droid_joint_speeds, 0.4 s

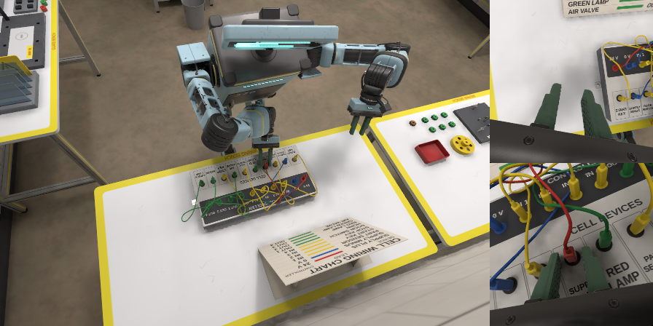R joints 132 3 -119 131 -127 98 -35, 408 -49 70, 70 -16 -69, -22 -97 0, 28. L joints 137 64 -80 122 -85 88 -141, 474 266 282, 40 -15 -90, -35 -94 0, 28. Torso joints 379. Base. Camera 851 -360 1056, -42 20 -88, 31 95 7

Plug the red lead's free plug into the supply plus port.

[0.18, -0.01, 0.21, 0.12, 0.26, 0.08, 0.01, 0.75, 0.02, 0.00, 0.01, -0.01, 0.01, 0.01, 0.00, 0.75, -0.007, 0.000, 0.000, 0.000]
